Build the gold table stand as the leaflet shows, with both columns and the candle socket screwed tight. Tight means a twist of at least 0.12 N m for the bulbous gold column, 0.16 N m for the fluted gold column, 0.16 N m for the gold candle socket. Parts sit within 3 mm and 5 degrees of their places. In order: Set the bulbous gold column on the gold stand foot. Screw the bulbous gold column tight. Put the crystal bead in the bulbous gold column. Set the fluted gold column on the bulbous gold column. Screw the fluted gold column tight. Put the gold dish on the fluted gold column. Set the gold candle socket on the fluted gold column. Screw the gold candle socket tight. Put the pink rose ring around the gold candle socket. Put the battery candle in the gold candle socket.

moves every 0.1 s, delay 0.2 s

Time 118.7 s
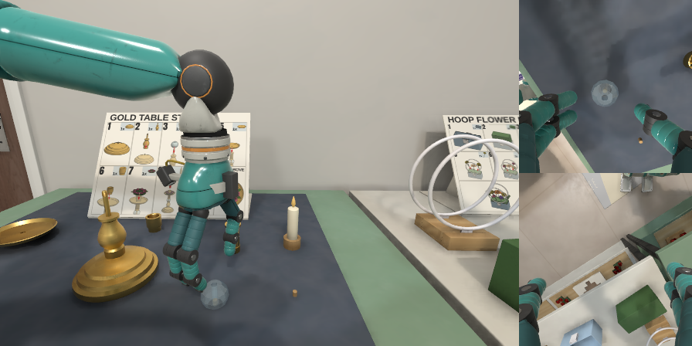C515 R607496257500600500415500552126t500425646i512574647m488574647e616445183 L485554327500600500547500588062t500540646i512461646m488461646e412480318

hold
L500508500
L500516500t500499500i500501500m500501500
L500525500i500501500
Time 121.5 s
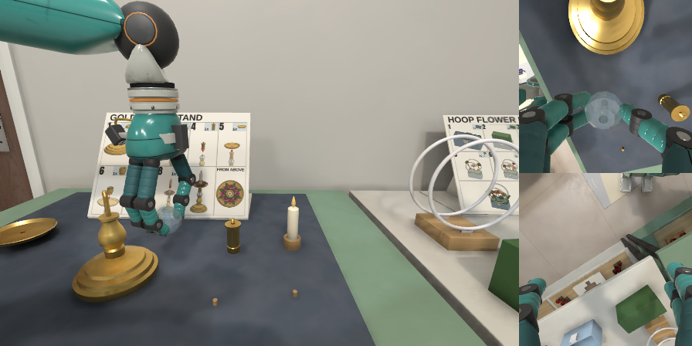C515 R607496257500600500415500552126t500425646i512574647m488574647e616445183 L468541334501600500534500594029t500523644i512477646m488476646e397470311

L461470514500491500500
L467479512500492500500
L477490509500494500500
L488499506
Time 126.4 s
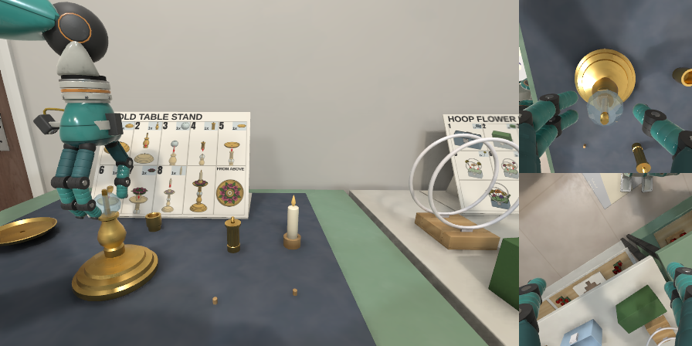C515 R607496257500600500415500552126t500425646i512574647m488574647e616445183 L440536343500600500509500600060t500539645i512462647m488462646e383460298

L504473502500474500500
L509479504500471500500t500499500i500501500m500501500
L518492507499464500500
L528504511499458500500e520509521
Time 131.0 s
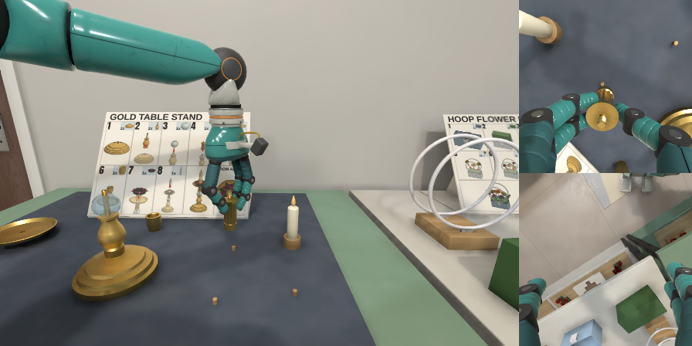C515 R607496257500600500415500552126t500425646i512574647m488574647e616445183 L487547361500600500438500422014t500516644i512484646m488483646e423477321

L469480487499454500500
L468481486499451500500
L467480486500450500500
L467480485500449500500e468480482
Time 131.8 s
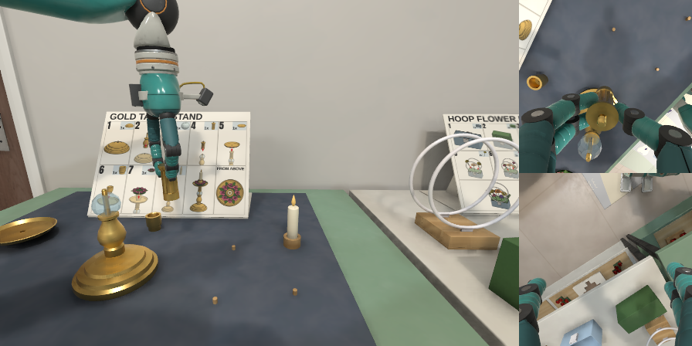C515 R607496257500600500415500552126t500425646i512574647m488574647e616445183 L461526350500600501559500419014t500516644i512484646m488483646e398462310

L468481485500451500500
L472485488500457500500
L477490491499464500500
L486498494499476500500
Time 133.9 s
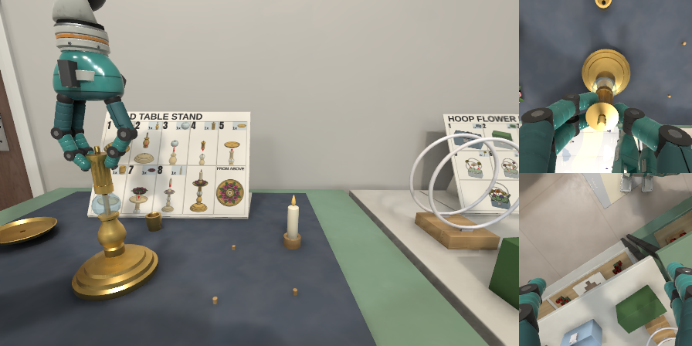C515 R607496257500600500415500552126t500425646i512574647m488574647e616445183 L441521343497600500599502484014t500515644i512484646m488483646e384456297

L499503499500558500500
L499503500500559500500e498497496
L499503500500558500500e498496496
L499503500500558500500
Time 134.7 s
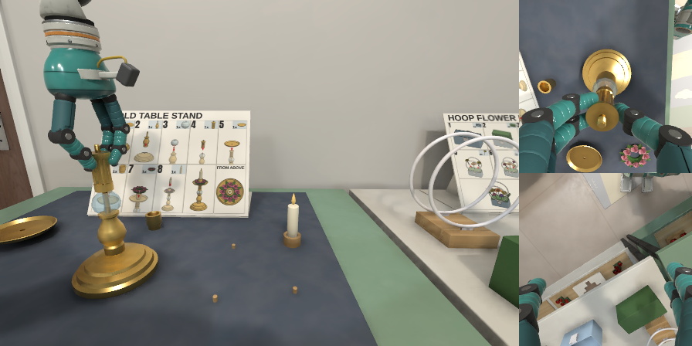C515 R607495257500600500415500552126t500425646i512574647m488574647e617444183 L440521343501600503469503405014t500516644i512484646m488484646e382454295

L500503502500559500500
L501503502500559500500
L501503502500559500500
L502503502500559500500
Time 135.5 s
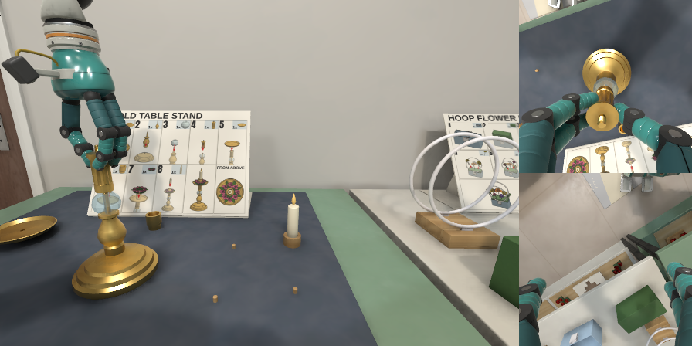C515 R607495257500600500415500552126t500425646i512574647m488574647e617445183 L439521344503600499410503544014t500516644i512484646m488484646e382455295

L503503501500559500500
L503503500500558500500
L503502500500558500500
L503502499500559500500
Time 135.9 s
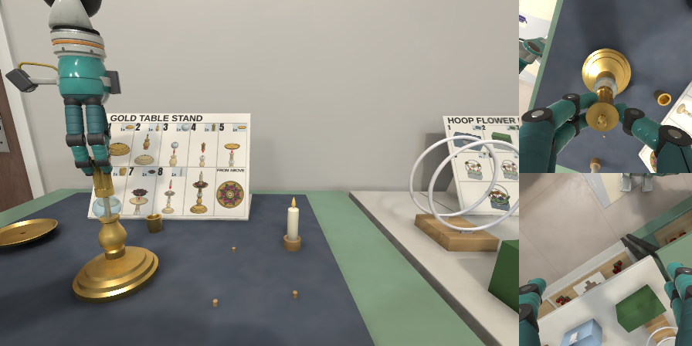C515 R607497257500600500415500552126t500425646i512574647m488574647e616445183 L440523344501600497476503597014t500516644i512484646m488484646e383457297

L503502499500554500500
L502501499500535500500
L501500500500513500500
hold
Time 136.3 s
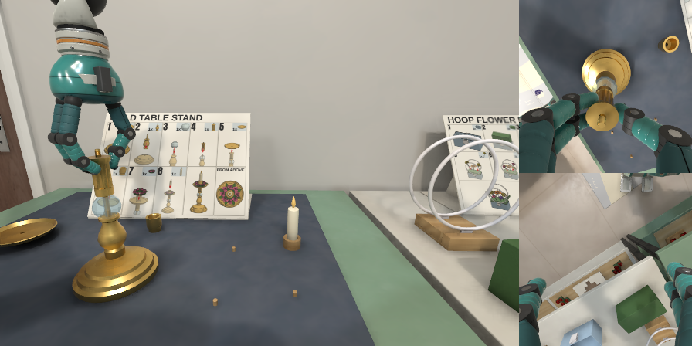C515 R607497257500600500415500552126t500425646i512574647m488574647e616445183 L440522344499600498548503588014t500516645i512484646m488484646e384458298

hold
L501499500
hold
L501498500
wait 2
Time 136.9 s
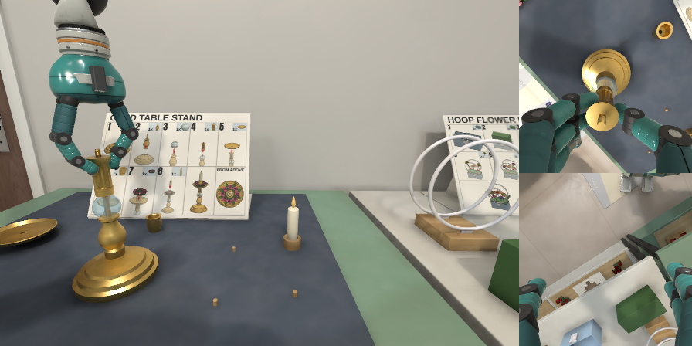C515 R607496257500600500415500552126t500425646i512574647m488574647e616445183 L440522344498600498565503576014t500516645i512484646m488483646e384458298

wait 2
L500500500501500499500t500490496i500508497m500509497
L500502500502495498500t500500499i500501500m500501500
L500502500502475499500t500501500i500499500m500499500
L500502501500454500500t500502500i500497500m500497500
L499502501499443500500t500503500i500496500m500496500
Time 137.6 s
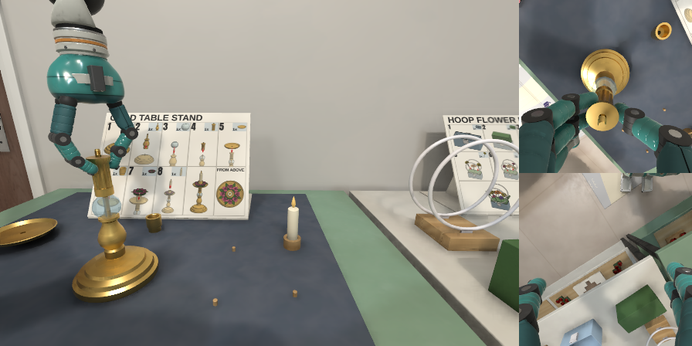C515 R607496257500600500415500552126t500425646i512574647m488574647e616445183 L440522344499600499564501576015t500516645i512484646m488483646e383457297

L499501500500440500500t500508500i500493500m500493500
L499500499500440500500i500492500e499495498
L498500499500440500500t500506501i500495500m500496500
L498499500500441500500
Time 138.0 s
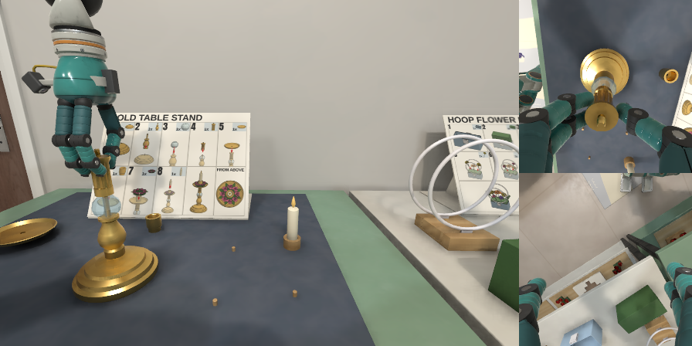C515 R607497257500600500415500552126t500425646i512574647m488574647e616445183 L440523344500600499503501600023t500519645i512480647m488479647e383458296

L498501499500441500500
L499501499500440500500
L500500498499440500500
L501500498499440500500
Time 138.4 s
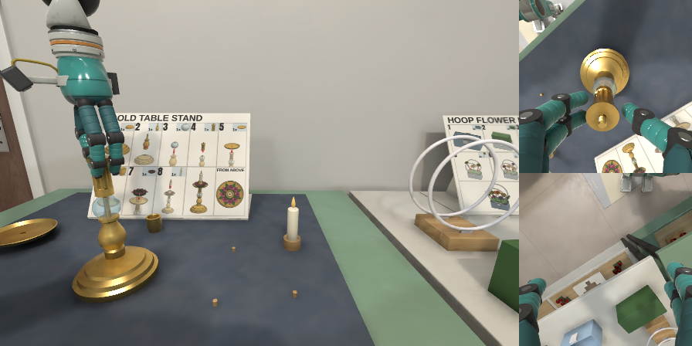C515 R607497257500600500415500552126t500425646i512574647m488574647e616445183 L439523344501600500425500566035t500526646i512474647m488474647e382456296

L500501498500442500500
L500501498500441500500
L501500499500441500500
L501500499499440500500
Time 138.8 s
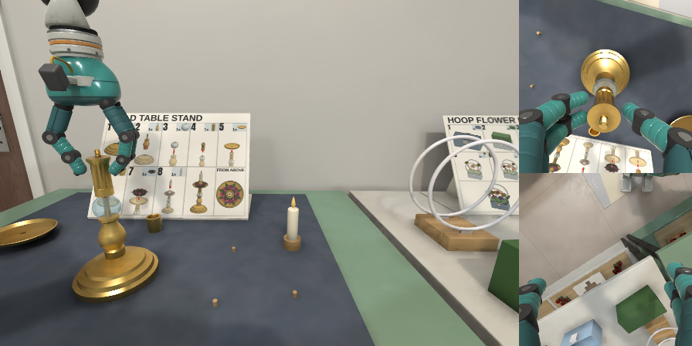C515 R607497257500600500415500552126t500425646i512574647m488574647e616445183 L439523343500600500404500473035t500527646i512474647m488474647e382457295

L501500499499441500500
L501500500500441500500
L502500500500440500500e501497501
L502500500500440500500e502497501
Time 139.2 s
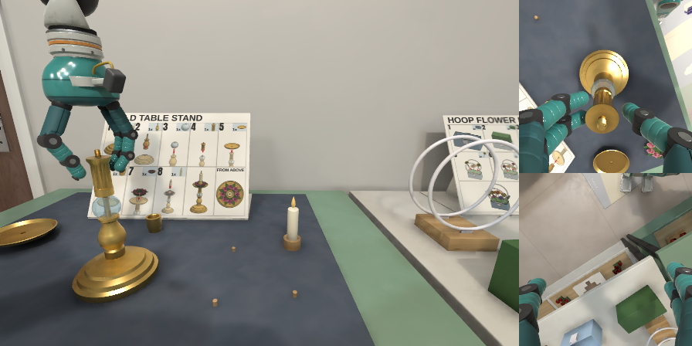C515 R607497257500600500415500552126t500425646i512574647m488574647e616445183 L440523342500600500459500409035t500527646i512474647m488474647e382457295

L501499501500441500500e501498501
L500501501500441500500
L501500501500441500500
L501500501500441500500
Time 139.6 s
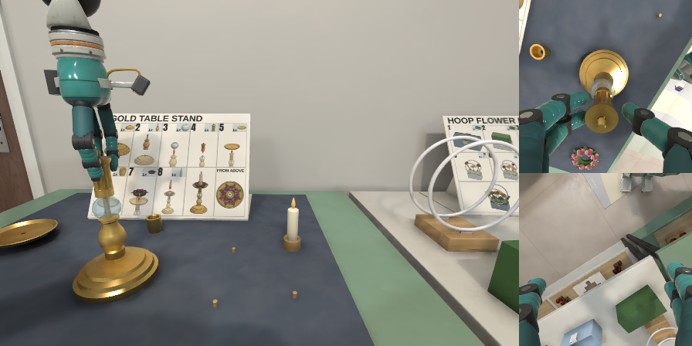C515 R607497257500600500415500552126t500425646i512574647m488574647e616445183 L440523342500600500534500406035t500527646i512474647m488474647e383456296

L501500501499440500500t500495500i500504500m500504500
L500500502499441500500t500494500i500511500m500510500
L500500502500445500500t500494500m500507500
L500500501500465500500t500494500i500505500m500505500
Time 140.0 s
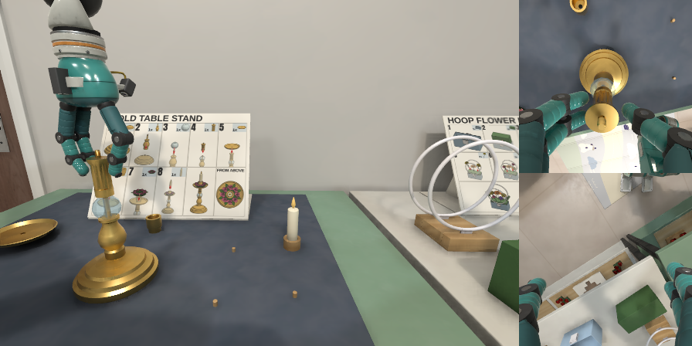C515 R607497257500600500415500552126t500425646i512574647m488574647e616445183 L441523343500600500597500477034t500526646i512475647m488475647e383457296

L500500500500487500500t500498499m500502499
Lt500493497i500505498m500507498
Lt500491496i500508497m500509497
L501500499500504500500
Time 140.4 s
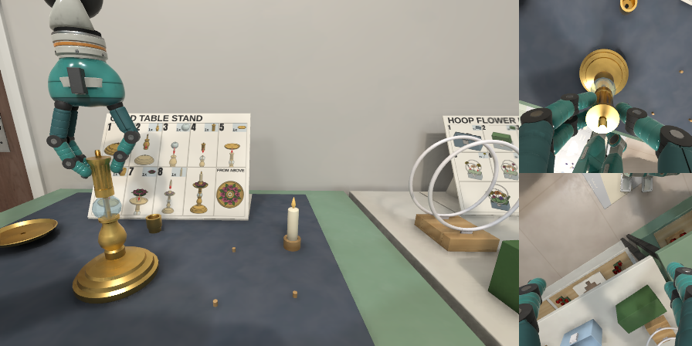C515 R607497257500600500415500552126t500425646i512574647m488574647e616445183 L441523344501600500596500529020t500519646i512482647m488481647e383457296

L501500499500524500500t500492497m500509497
L501500499500546500500t500491497i500508497
L501500498500557500500t500489495i500509496m500510496
L501500498500559500500t500488495i500510496m500511496
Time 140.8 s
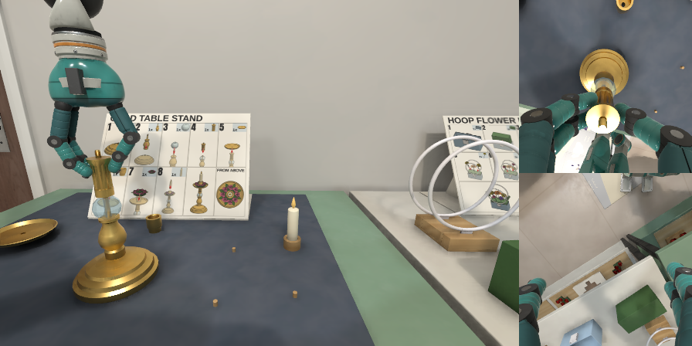C515 R607497257500600500415500552126t500425646i512574647m488574647e616445183 L441524343500600500597500523017t500517644i512483646m488482646e383457296

L501500498500559500500t500487495i500511496m500512496e499496499
L500500498500559499500m500513495
L499500498500559499500t500487494
L499500499500559500500
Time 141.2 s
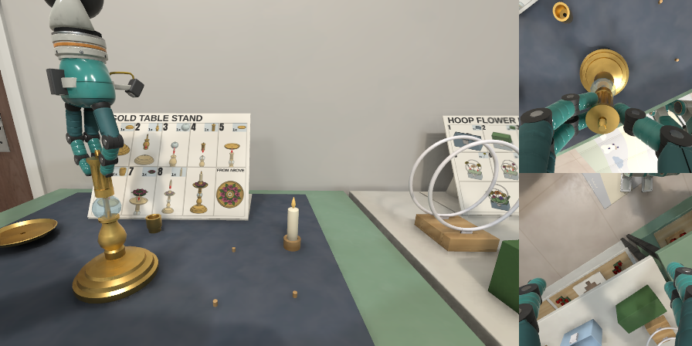C515 R607497257500600500415500552126t500425646i512574647m488574647e616445183 L441524343500600500576500435016t500516644i512484646m488482646e383457296

L499500499500559500500
L499500499500559500500
L498500500500559500500
L498500500500559500500
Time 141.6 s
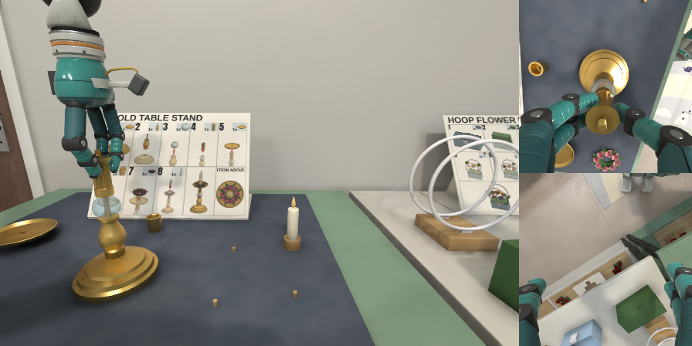C515 R607497257500600500415500552126t500425646i512574647m488574647e616445183 L440524342500600500499500400015t500516644i512484646m488483646e383456296

L499500500500559500500
L499500501500558500500i500511496
L500500501500559500500
L500500501500559500500
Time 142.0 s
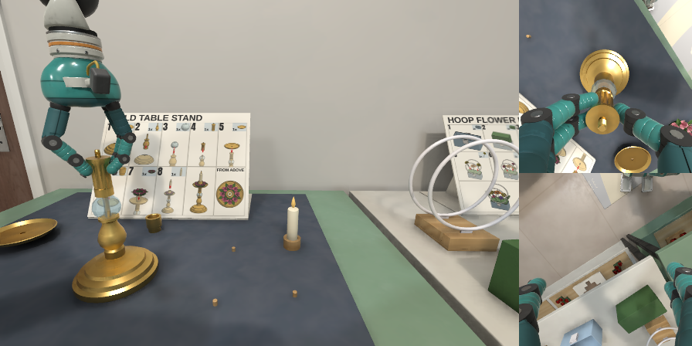C515 R607497257500600500415500552126t500425646i512574647m488574647e616445183 L440524342500600500423500436015t500516644i512484646m488483646e382457295

L500500501500559500500e500497500
L500500501500559500500
L500500501500559500500
L500500501500559500500
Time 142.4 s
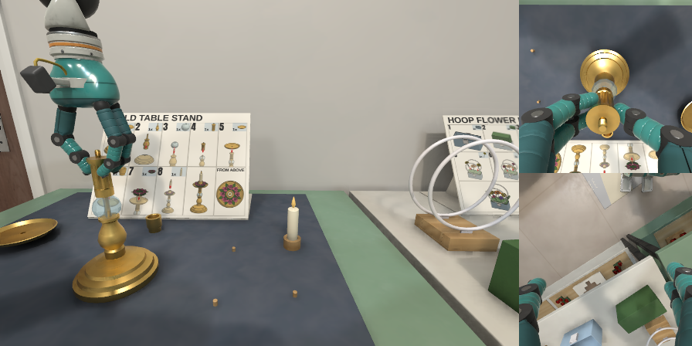C515 R607497257500600500415500552126t500425646i512574647m488574647e616445183 L439524343500600500402500518015t500516644i512485646m488483646e382457295

L501500501500559500500
L501500501500559500500
L501500501500559500500
L502500500500559500500
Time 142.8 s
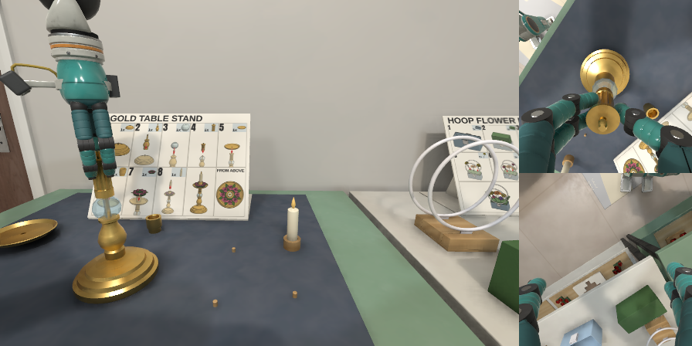C515 R607497257500600500415500552126t500425646i512574647m488574647e616445183 L439524343500600500450500587015t500516644i512485646m488483646e382457296

L502500500500559500500
L502500500500555499500t500489496i500508497m500510497
L502500500500535499500t500496499i500503499m500504499
L501500500501508500500t500501500i500499500m500499500e501496500
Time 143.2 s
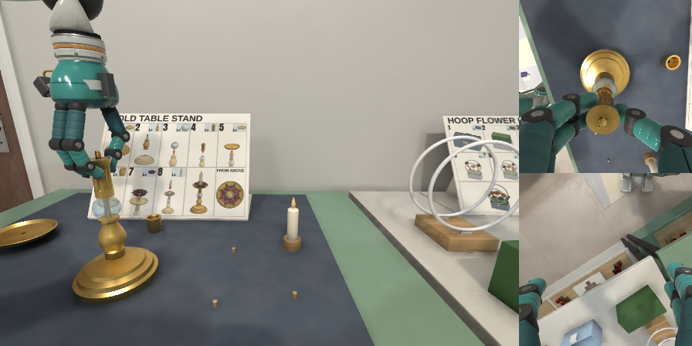C515 R607497257500600500415500552126t500425646i512574647m488574647e616445183 L440524344500600499535501594015t500516644i512485646m488483646e383458296

L501500500500477500500t500502500i500498500m500498500
L500499500500452500500t500503500i500497500m500497500
L499499500500441500500t500504500i500497500m500496500
L499500500500440500500t500507501i500493500m500495500
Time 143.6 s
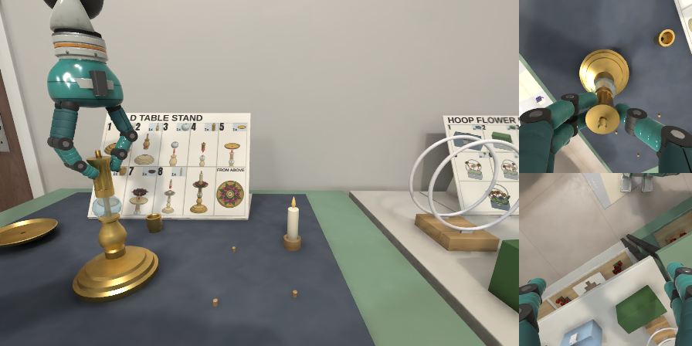C515 R607497257500600500415500552126t500425646i512574647m488574647e616445183 L440524344500600500549500587019t500518644i512482646m488481646e383457297

L499500500500440500500i500493500m500495500
L499499499500440500500i500495500
L498499499499440500500t500502500
L498500499499440500500t500502500
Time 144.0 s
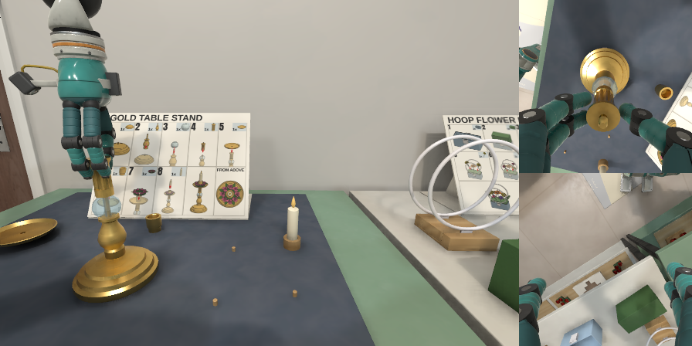C515 R607497257500600500415500552126t500425646i512574647m488574647e616445183 L440523344501600500464500593031t500524645i512476646m488476646e383457296

L499500499500440500500
L500500498500440500500
L500500498500440500500
L500500499499439500500
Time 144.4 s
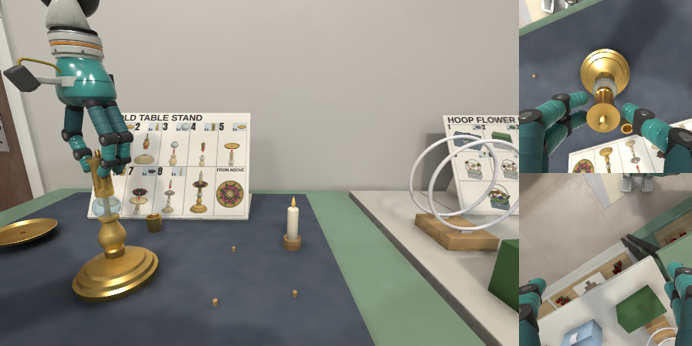C515 R607497257500600500415500552126t500425646i512574647m488574647e616445183 L439523343501600500405501531035t500527645i512474646m488474646e382457296

Re500499500 L500500500499440500500e501497500
L501500499500440500500e501496500
Re501502500 L502499499500440500500
L501498499500439500500
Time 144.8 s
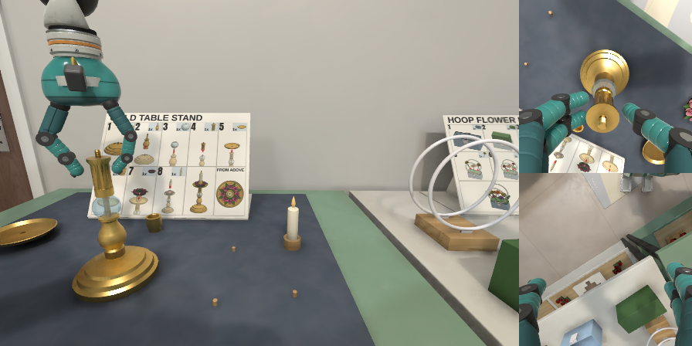C515 R607496257500600500415500552126t500425646i512574647m488574647e616445183 L439523343500600500416500446035t500527645i512474646m488474646e382456295

L501502499499440500500
L502498501500440500500
L501500500500439500500
L501501500500439500500
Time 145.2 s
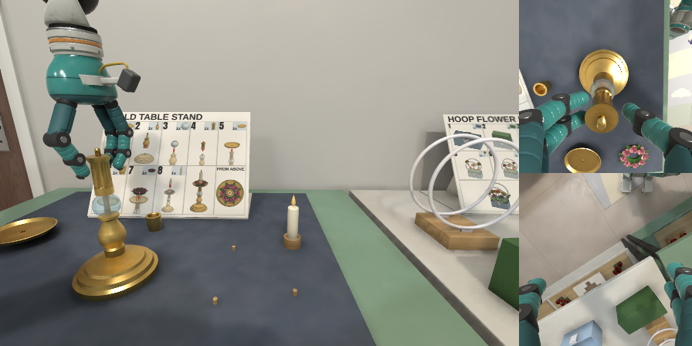C515 R607496257500600500415500552126t500425646i512574647m488574647e616445183 L440522342500600500489500401035t500527645i512474646m488474646e382455295

L501500501500440500500
L502500502499439500500
L501500502499439500500
L500500501500440500500t500497500i500503500m500504500e501497501
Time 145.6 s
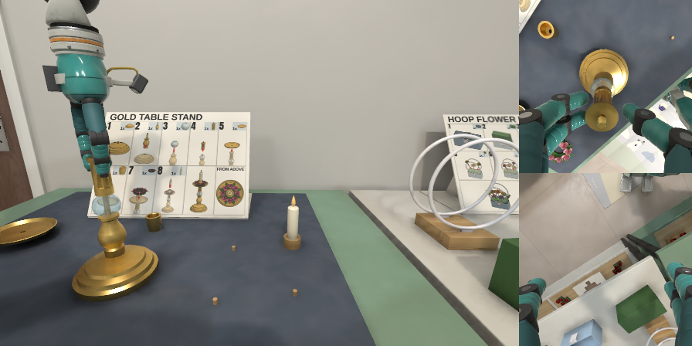C515 R607496257500600500415500552126t500425646i512574647m488574647e616445183 L441522342500600500562500422035t500527645i512474646m488474646e383456296

L500499501500440500500t500489500i500511500m500510500e501496500
L500499501500443500500t500495499i500503499m500504499
L500501501500465501500t500499500i500501500m500502500
L500500501500488500500t500499500i500501500m500501500
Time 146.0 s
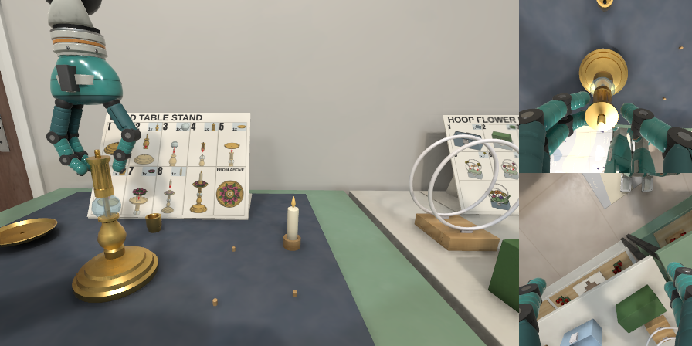C515 R607496257500600501415500552126t500425646i512574647m488574647e616445183 L441523343501600500599499511029t500523645i512477646m488478646e383456296

L500499500500498500500t500490498i500508499m500507499
Lt500482494i500514496m500514496
Lt500480491i500516494m500516494
Lt500483492
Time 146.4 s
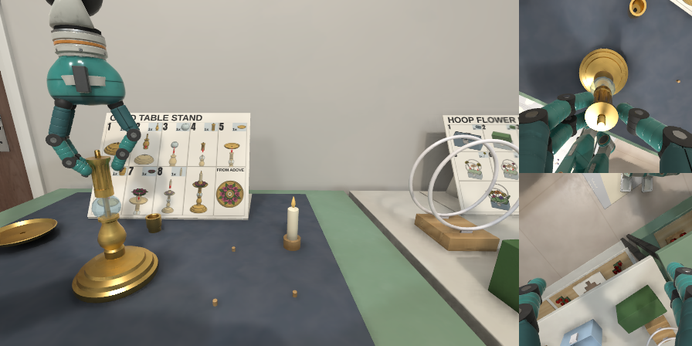C515 R607497257500600500415500552126t500425646i512574647m488574647e616445183 L441523343501600500591500541023t500520645i512480646m488480646e383456296

Lt500483492i500515495m500515494
Li500514495m500515495
L501499500t500484493m500514495
hold
Li500513495
Lt500485494i500513496
hold
L501499500500512500500m500513496
L501500499500535500500t500486494i500512496m500512496
L501500498500551500500t500487495
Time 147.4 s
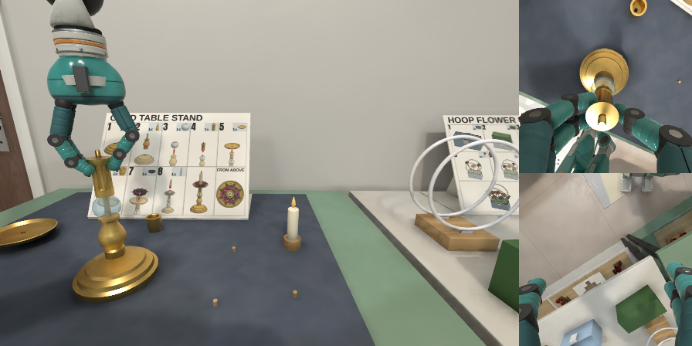C515 R607497257500600500415500552126t500425646i512574647m488574647e616445183 L441523343500600500591500541015t500515644i512483646m488483646e383456296

L500501498500555499500t500488495i500511496m500512496
L500501498500556499500m500511496
L500500498500556500500t500489495i500510496
L500501499500557500500t500489496
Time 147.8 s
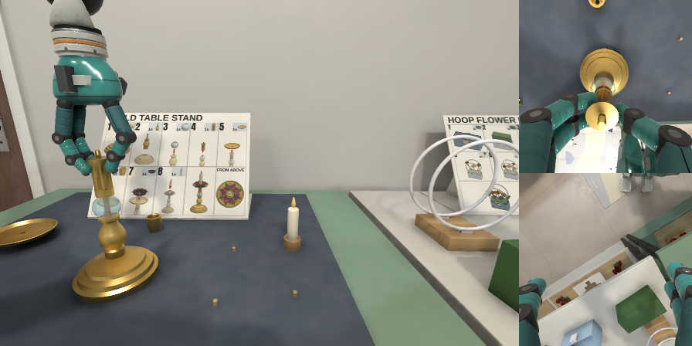C515 R607497257500600500415500552126t500425646i512574647m488574647e616445183 L441523343500600500599500489015t500515644i512483646m488483646e383456296

L500501499500557500500t500490496i500510497m500510497
L500501499500557500500
L500501499500557500500
L500501500500557500500e499497499
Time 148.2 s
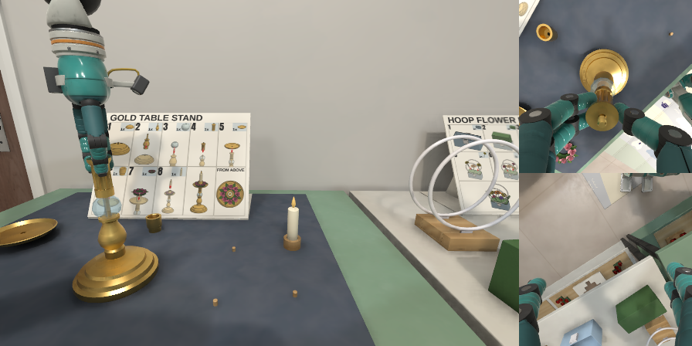C515 R607497257500600500415500552126t500425646i512574647m488574647e616445183 L441523342500600500559500419015t500515644i512483646m488483646e383457296

L500501500500557499500e500497499
L500501500500556500500e500499499
L500501500500556500500e500500500
L500501501499556500500i500508497m500509497
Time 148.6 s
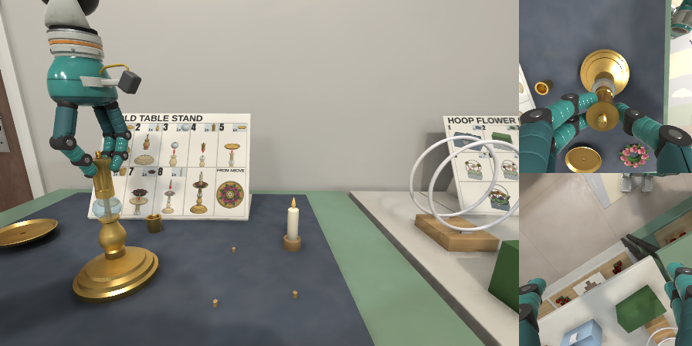C515 R607497257500600500415500552126t500425646i512574647m488574647e616445183 L440523342500600501479501402015t500516645i512483646m488483646e382456295

L500501501499556500500
L500501500500557500500t500490496m500508497
L501501500501557500500t500489496
L501501501500556500500
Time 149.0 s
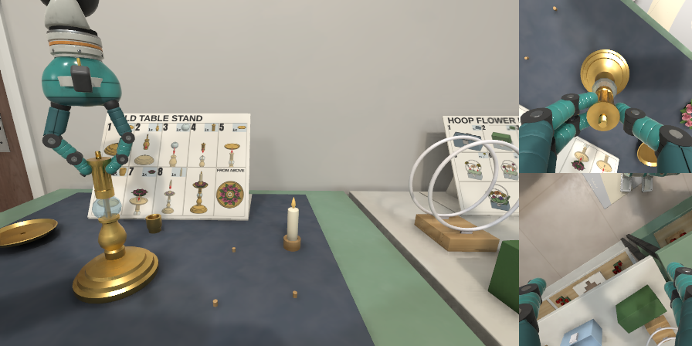C515 R607497257500600500415500552126t500425646i512574647m488574647e616445183 L440523343501600500414500449015t500516645i512484646m488484646e382456295

L501501501500557500500
L501501501500557500500
L501501501500557500500
L502501501500557500500
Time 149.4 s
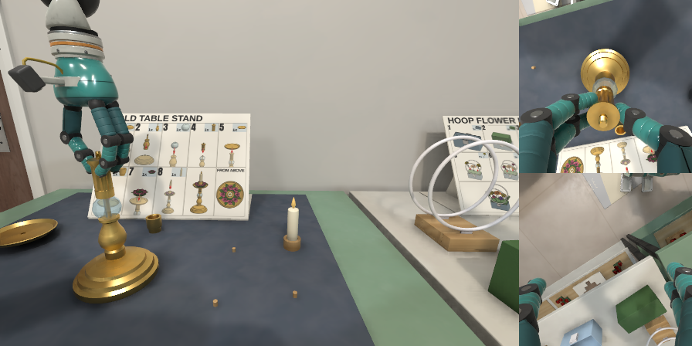C515 R607497257500600500415500552126t500425646i512574647m488574647e616445183 L440523343501600500408501540015t500517645i512484646m488484646e382457296

L502501501500557500500e501499502
L502501500500556500500e502497501
L502501500500556500500
L502500500500557500500
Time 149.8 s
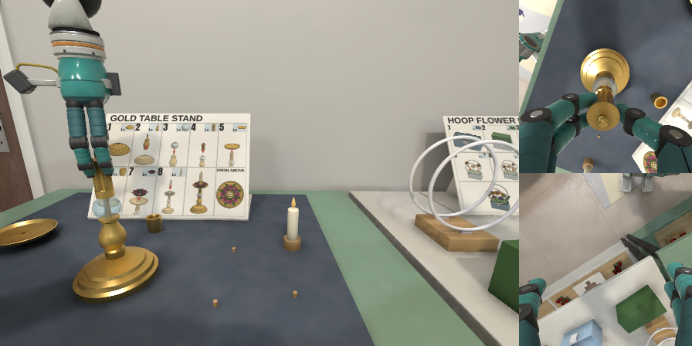C515 R607497257500600500415500552126t500425646i512574647m488574647e616445183 L440523344500600500459500591015t500517645i512484646m488484646e383457296

L502500500500556500500
L502500500500543500500t500494498i500504499m500504499
L501500500500521499500t500501500i500501500m500501500
L501500500500492499500t500502500i500499500m500499500
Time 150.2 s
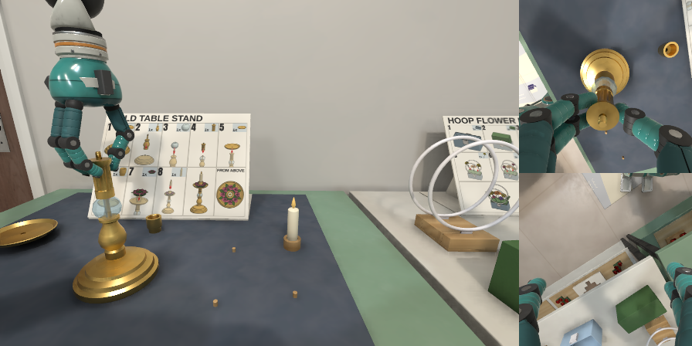C515 R607497257500600500415500552126t500425646i512574647m488574647e616445183 L440523344500600499550500587015t500516645i512483646m488483646e383457297

L500500500500463500500t500503500i500498500m500498500
L500501501500446501500t500504500i500497500m500497500
L499501501500440500500t500507500i500494500m500493500
L498500500500439500500t500507501i500493500
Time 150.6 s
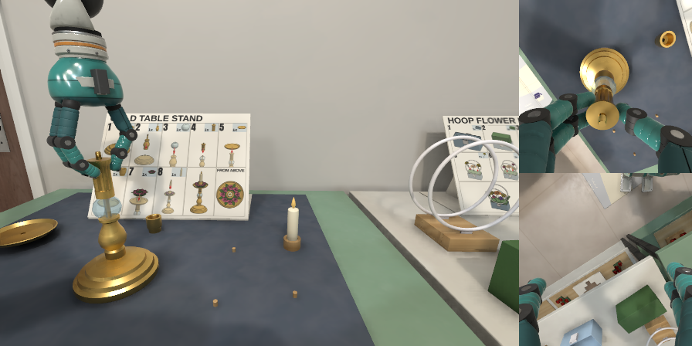C515 R607497257500600500415500552126t500425646i512574647m488574647e616445183 L441523344501600499553500585019t500518645i512481646m488482647e383458296

L498499499500439500500
L498500499500440500500i500498500
L499500499499440500500t500501500
L499500499499440500500
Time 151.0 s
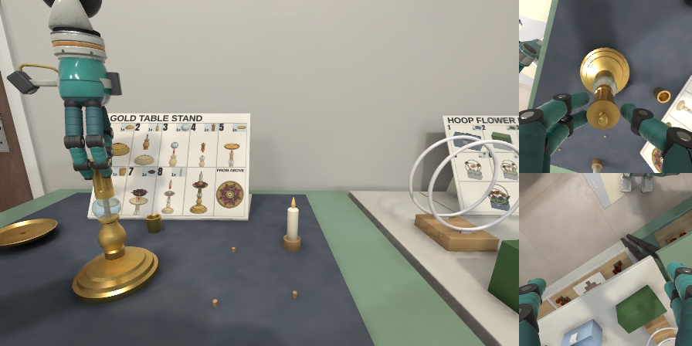C515 R607497257500600500415500552126t500425646i512574647m488574647e616445183 L440523344501600500458500591034t500526646i512474647m488475647e383458296

L500500498500440500500e500496499
L500500498500439500500e500496499
L500500499500440500500e500499499
L500501499499440500500
